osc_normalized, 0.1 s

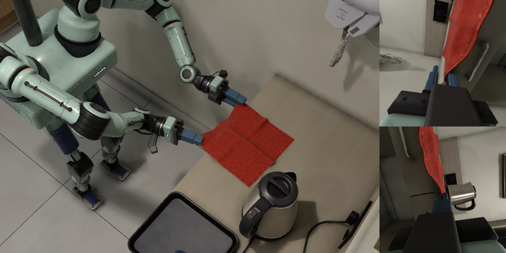R 485 138 741, 97 26 0, -1 0 100, 2. L 511 349 749, 100 5 1, 1 0 -100, 24. Camera 932 -487 2010, -33 43 -84, 78 62 0

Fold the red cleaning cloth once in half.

[0.000, 0.000, 0.000, 0.000, 0.000, 0.000, 1.00, 0.004, 0.003, -0.004, 0.000, 0.000, 0.000, 0.49]
